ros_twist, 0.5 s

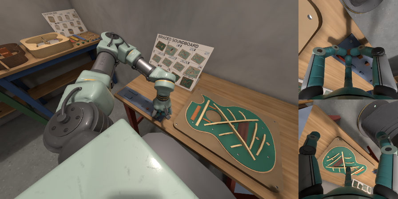R 332 -300 220, 0 0 -100, -35 94 0, 142, tips 0 -82 147, 71 41 147, -71 41 147. L 344 229 28, 0 0 -100, -100 7 0, 11, tips 0 14 132, 12 -6 132, -11 -6 133. Base. Head 45 50. Camera 79 54 530, 45 46 -77, 71 -71 0

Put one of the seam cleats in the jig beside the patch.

right_twist: {linear: {x: 0.000, y: 0.000, z: 0.000}, angular: {x: 0.00, y: 0.00, z: 0.00}}
right_gripper: {position: 0.142}
right_thumb: {thumb_x: 0.000, thumb_y: 0.000, thumb_z: 0.000}
right_index: {index_x: 0.000, index_y: 0.000, index_z: 0.000}
right_middle: {middle_x: 0.000, middle_y: 0.000, middle_z: 0.000}
left_twist: {linear: {x: 0.001, y: 0.001, z: 0.011}, angular: {x: 0.00, y: 0.00, z: 0.00}}
left_gripper: {position: 0.000}
left_thumb: {thumb_x: 0.000, thumb_y: 0.000, thumb_z: 0.000}
left_index: {index_x: 0.000, index_y: 0.000, index_z: 0.000}
left_middle: {middle_x: 0.000, middle_y: 0.000, middle_z: 0.000}
cmd_vel: {linear: {x: 0.000, y: 0.000}, angular: {z: 0.000}}
head: {pan: 0.00, tilt: 0.00}
